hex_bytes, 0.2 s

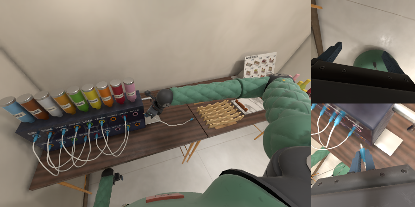R -49 573 455, -46 86 21, 43 1 90, 12. L -342 1177 217, 0 100 0, 96 0 28, 110. Base. Camera 1606, 0 72 69, 100 0 0

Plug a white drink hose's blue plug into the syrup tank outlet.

80176D85973C7F5916FFF800800800800800800000800800800
